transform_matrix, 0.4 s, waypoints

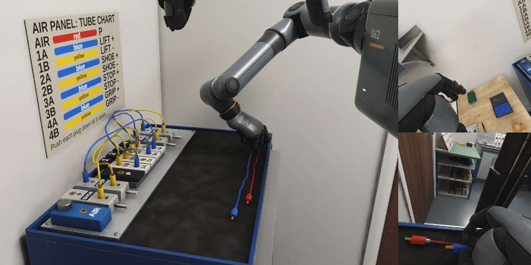R 301 -395 17, -15 -38 -91, -84 54 -9, 0, tips 17 34 108, 25 57 109, 6 44 66, -13 42 58. L 422 331 441, 0 0 -100, -100 0 0, 96, tips 17 13 122, 29 -106 123, 6 -107 125, -18 -107 121. Base. Camera 460 652 453, 1 -94 -35, -100 -1 0
right matrix: -0.522 -0.840 -0.148 0.301 -0.755 0.535 -0.378 -0.395 0.397 -0.086 -0.914 0.017; gripper: 0.000; thumb: 0.017 0.034 0.108; index: 0.025 0.057 0.109; middle: 0.006 0.044 0.066; ring: -0.013 0.042 0.058
left matrix: 0.000 -1.000 0.002 0.422 -1.000 0.000 -0.001 0.331 0.001 -0.002 -1.000 0.441; gripper: 0.096; thumb: 0.017 0.013 0.122; index: 0.029 -0.106 0.123; middle: 0.006 -0.107 0.125; ring: -0.018 -0.107 0.121
base: 0.000 0.000 0.000

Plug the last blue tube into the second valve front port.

right matrix: -0.516 -0.843 -0.148 0.301 -0.758 0.531 -0.379 -0.395 0.398 -0.084 -0.914 0.037; thumb: 0.018 0.038 0.106; index: 0.025 0.054 0.107; ring: -0.013 0.041 0.059
left matrix: 0.000 -1.000 -0.001 0.421 -1.000 0.000 0.000 0.331 0.000 0.001 -1.000 0.441
base: 0.000 0.000 -0.001
